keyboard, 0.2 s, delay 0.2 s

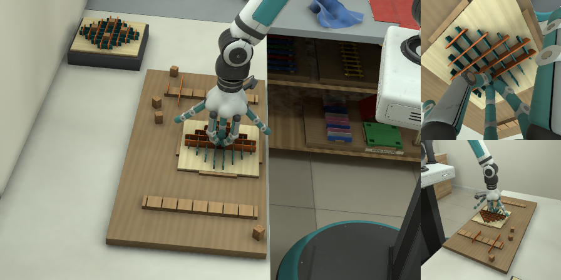R 101 1000 1254, -4 100 -3, -7 -4 -100, 9, tips 0 -12 146, 111 -36 131, 8 10 147, -8 9 146, -110 -36 132. Camera 1068, 5 63 78, 100 -7 0

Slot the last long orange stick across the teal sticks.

> a11 r7 w26 e10
